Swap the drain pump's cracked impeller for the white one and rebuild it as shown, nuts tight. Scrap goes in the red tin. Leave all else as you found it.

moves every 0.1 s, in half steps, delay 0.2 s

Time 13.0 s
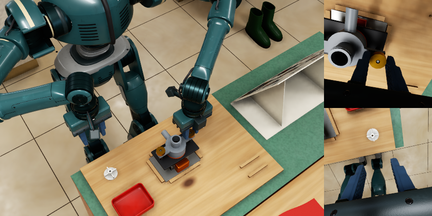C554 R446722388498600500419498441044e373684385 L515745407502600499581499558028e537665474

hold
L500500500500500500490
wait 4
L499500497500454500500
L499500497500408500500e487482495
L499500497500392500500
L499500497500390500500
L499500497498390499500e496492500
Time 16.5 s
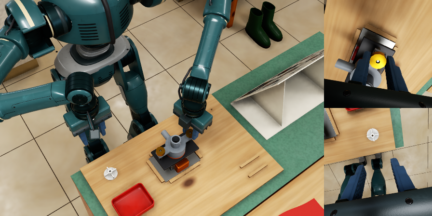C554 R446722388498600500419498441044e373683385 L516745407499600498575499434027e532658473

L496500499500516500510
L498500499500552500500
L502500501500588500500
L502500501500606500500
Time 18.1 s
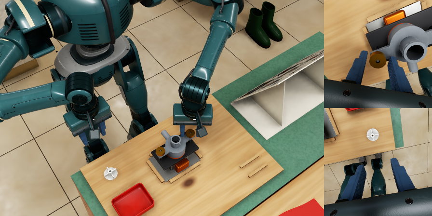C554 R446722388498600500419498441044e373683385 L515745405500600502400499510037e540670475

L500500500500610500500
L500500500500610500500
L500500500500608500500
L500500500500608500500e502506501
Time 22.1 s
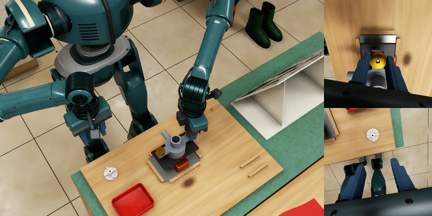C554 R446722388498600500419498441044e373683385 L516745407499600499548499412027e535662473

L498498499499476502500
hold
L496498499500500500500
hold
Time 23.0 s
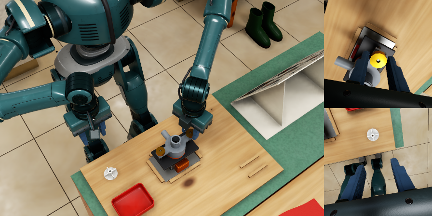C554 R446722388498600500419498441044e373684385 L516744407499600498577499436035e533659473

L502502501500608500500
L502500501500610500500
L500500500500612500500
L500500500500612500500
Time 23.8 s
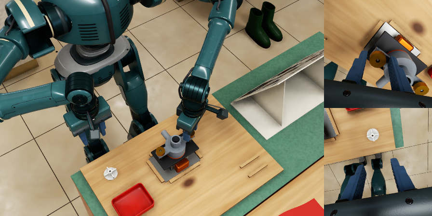C554 R446722388498600500419498441044e373684385 L516744406498600501435499424038e538666474

L502500501500612500500
L500500500500612500500
L498500499500612500500
L498502499500612500500
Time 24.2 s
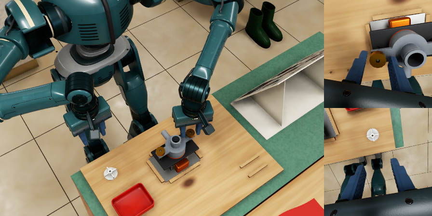C554 R446722388498600500419498441044e373684385 L516744405499600502401499486038e540669475

L500500500500610500500e504510501
L500500500500610500500
L500500500500612500500
L500500500500612500500
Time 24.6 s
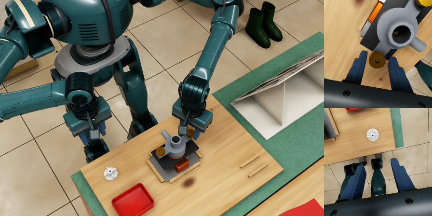C554 R446722388498600500419498441044e373684385 L515744405501600502423499563038e541673475

L502500501500610500500e502504501
L500500500500610500500
L498500499500612500500
L500502500500612500500
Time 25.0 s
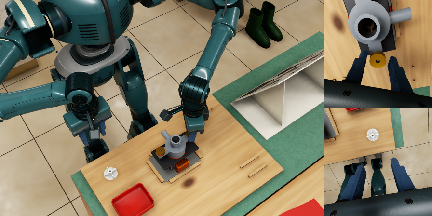C554 R446722388498600500419498441044e373684385 L515744406502600501494500600038e542675475

L500500500500612500500
L500500500500612500500
L500500500500612500500
L500500500500604500482
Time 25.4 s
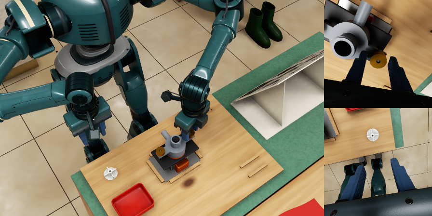C554 R446722388498600500419498441044e373684385 L514744407502600499570500571038e542677475

L500500500500568500500e499500497
L500500500500522500500
L498498499500464500500
L498498499500414500500
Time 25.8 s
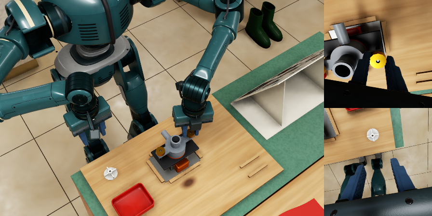C554 R446722388498600500419498441044e373684385 L515745407501600498598500518026e543679476

L498498499500392500492
L498500499500388500500
L498500499500386500500e495488496
L498500499500386500500
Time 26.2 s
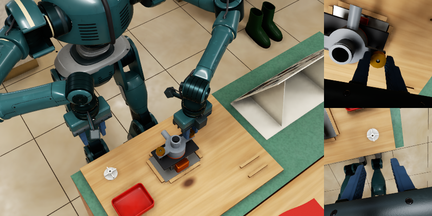C554 R446722388498600500419498441044e373683385 L515745407502600499570500572025e542678476

L496500499500388500500
L496500499500388500500
L496500499500388500500e494486498
L498500499500388500500
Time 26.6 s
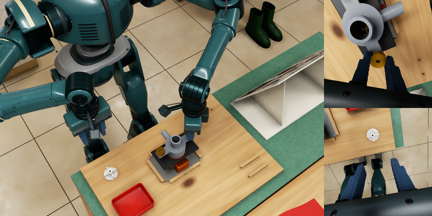C554 R446722388498600500419498441044e373684385 L515744406502600501493500600025e542676475

L498500499500388500500
L498500499500388500500
L496500499500388500500e493484497
L498500499500386500500
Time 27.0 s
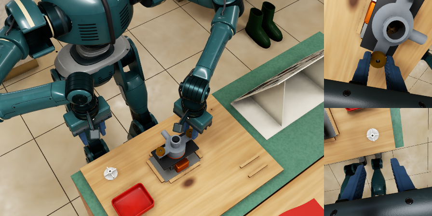C554 R446722388498600500419498441044e373684385 L515744405501600502421500562025e541673475

L498500499500386500500
L498498499500388500500
L498498499500388500500
L498498499500388500500e491480496
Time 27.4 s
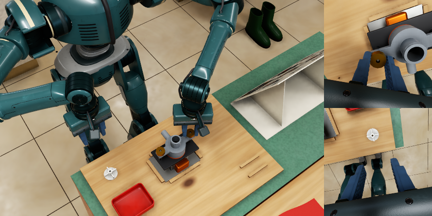C554 R446722388498600500419498441044e373684385 L516744405499600502402500482025e540670475

L498498499500388500500
L498498499500388500500
L498498499500386500500
L498498499500386500500
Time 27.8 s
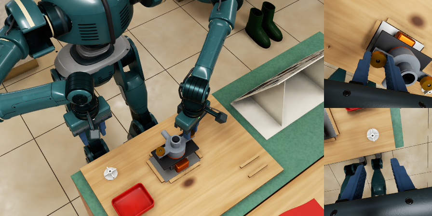C554 R446722388498600500419498441044e373683385 L516744406498600501447500415025e538667474

L498498499500388500500e486478497
L498498499500388500500
L498498499500388500500
L498500499500396500500
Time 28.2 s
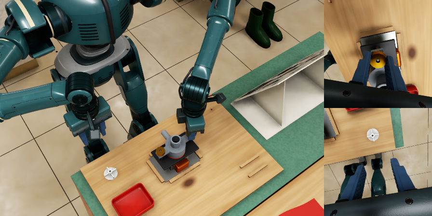C554 R446722388498600500419498441044e373684385 L516744407498600499528500404025e536663474

L498500499500434500500
L498500499500474500500
hold
hold
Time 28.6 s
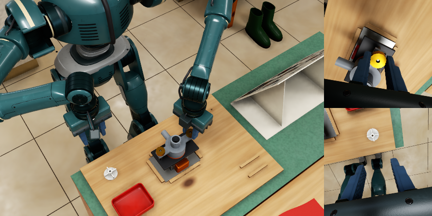C554 R446722388498600500419498441044e373684385 L516744407499600498578500437025e534660473

L498500499500506500514
L498500499500516500512
L500500500500552500500
L502500501500590500500
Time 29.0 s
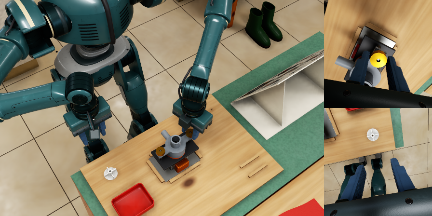C554 R446722388498600500419498441044e373684385 L515744407499600498576500435035e533659473

L502500501500608500500
L502500501500610500500
L500500500500612500500
L500500500500612500500e507512503
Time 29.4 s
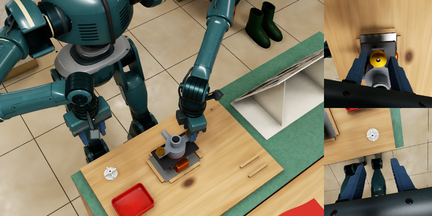C554 R446722388498600500419498441044e373684385 L516744406498600499522500402037e536663474

L500500500500610500500
L500500500498610499500
L500500500500612500500
L500500500500612500500
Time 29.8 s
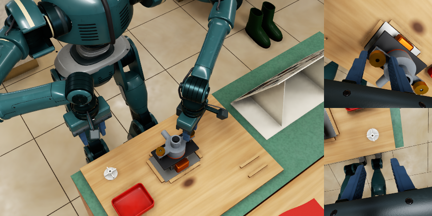C554 R446722388498600500419498441044e373684385 L516744406498600501443500418037e538666474

L501500498500612500500
L500500500500610500500
L500500500500610500500e504508501
L500500500500612500500
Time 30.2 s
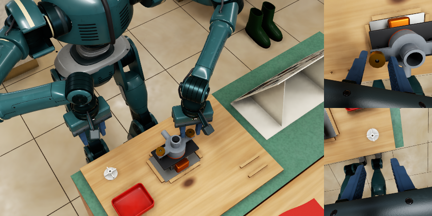C554 R446722388498600500419498441044e373684385 L515744405499600502401500487037e540670475

L500500500500612500500
L500502500500610500500
L500502500500610500500
L500500500500612500500
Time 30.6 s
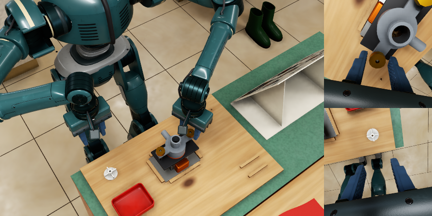C554 R446722388498600500419498441044e373683385 L515744405501600502423499564037e541672475

L500500500500612500500
L500500500500610500500e502506501
L499500502500612500500
L499500502500612500500
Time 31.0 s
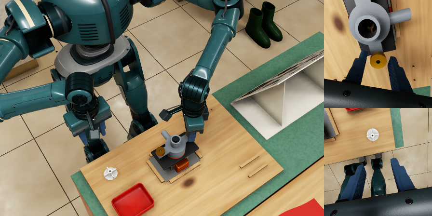C554 R446722388498600500419498441044e373684385 L514744406502600500495500600037e542675475

L500500500500610500500
L500500500500610500500
L500500500500612500500e502506501
L500500500500606500482
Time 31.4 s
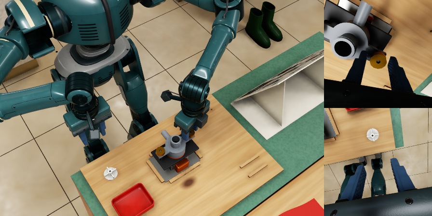C554 R446722388498600500419498441044e373684385 L514744407502600498570500571037e542677476

L500500500500568500500
L500502500501522498500
L498500499500464500500
L498500499500414500500
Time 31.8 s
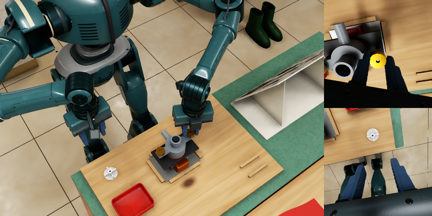C554 R446722388498600500419498441044e373683385 L515744407501600498598500518026e543679476

L499500497500390500492e495490496
L499500497500386500500
L499500497500386500500
L499500497500388500500e494484498
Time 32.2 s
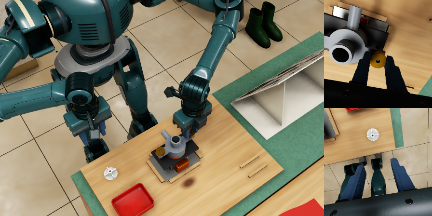C554 R446722388498600500419498441044e373683385 L515744407502600499570499572025e542678475

L498500499500388500500
L498500499500386500500
L498500499500386500500
L498500499500388500500
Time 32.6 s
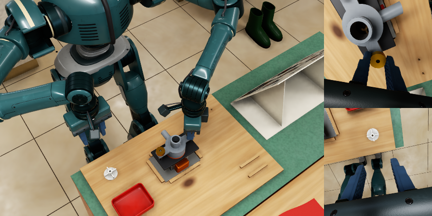C554 R446722388498600500419498441044e373684385 L514744406502600501493499600025e541675475

L498500499500388500500
L498500499500388500500
L498500499500388500500e496484500
L500500500500388500500
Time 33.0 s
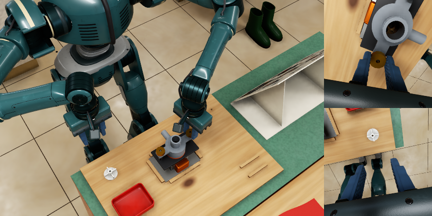C554 R446722388498600500419498441044e373684385 L515744405501600502421499562025e541673475

L497500501500386500500
L497500501500386500500
L497500501500388500500
L497500501500388500500e490478498
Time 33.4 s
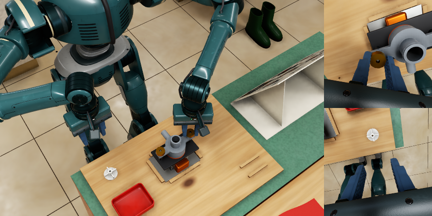C554 R446722388498600500419498441044e373683385 L516744405499600502402499483025e540670475

L497500501500388500500
L497500501500388500500
L497500501500388500500
L498500499500388500500
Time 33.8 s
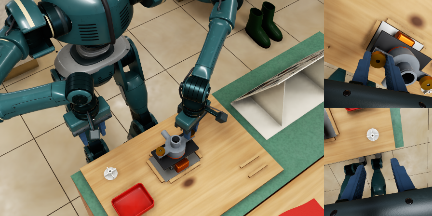C554 R446722388498600500419498441044e373684385 L516744406498600501447499415025e538667474

L498500499500388500500
L498500499500386500500
L498500499500386500500
L498498499500394500500
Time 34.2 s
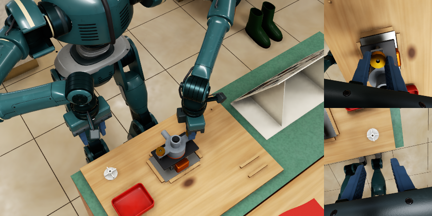C554 R446722388498600500419498441044e373684385 L516744407498600499527499404025e536663474

L498498499500434500500
hold
hold
hold
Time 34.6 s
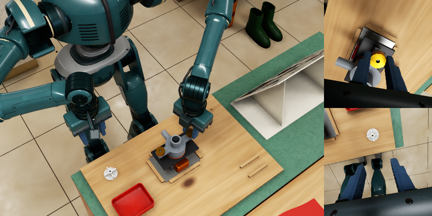C554 R446722388498600500419498441044e373684385 L516744407499600498578499437025e534660473

L499498497500504500515
L499498497500514500512
L498500499500550500500
L500500500500586500500e508512501
L502500501500602500500
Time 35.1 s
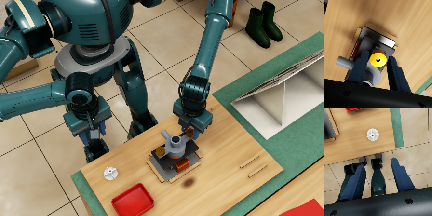C554 R446722388498600500419498441044e373684385 L516744407499600498575499434037e534660473

L500500500500604500500
L500502500500606500500
L500502500500606500500
L502500501500606500500
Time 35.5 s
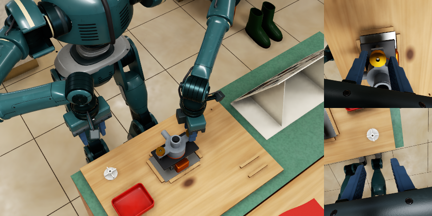C554 R446722388498600500419498441044e373684385 L516744406498600499515499401037e536663474

L500500500500606500500
L500500500500606500500e504508501
L500500500500604500500
L500500500498604499500
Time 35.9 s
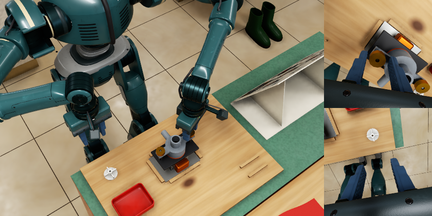C554 R446722388498600500419498441044e373684385 L516744406498600501440500420037e539668474

L502500501500606500500
L500500500500606500500
L500500500500606500500
L500500500500606500500
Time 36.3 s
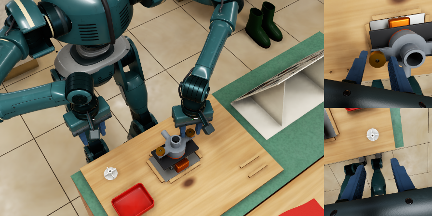C554 R446722388498600500419498441044e373684385 L516744405499600502401500485037e540670475

L500500500500606500500
L500502500500604500500
L500500500500604500500e502504501
L500500500500606500500
